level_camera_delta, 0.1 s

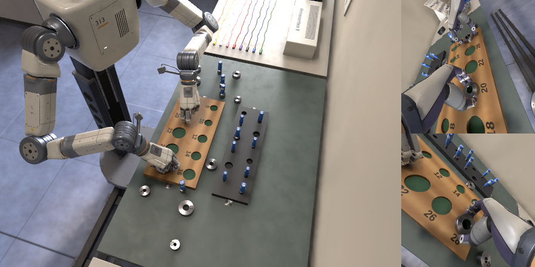R -135 975 543, 0 100 0, 99 0 -11, 51, tips 15 11 124, 24 77 125, 6 76 125, -10 43 56, -22 42 51. L -62 974 779, 0 100 0, -2 1 100, 37, tips 16 -20 124, 24 -72 125, 6 -72 126, -10 -43 56, -22 -41 51. Camera 1009, 0 82 58, 100 0 0

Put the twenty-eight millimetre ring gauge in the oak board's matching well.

R500501500500500500485t501516498i499493499m500492498r500500500l501499501 L500500500500500500485t501485497i499508498m500507498r500500500l501501501
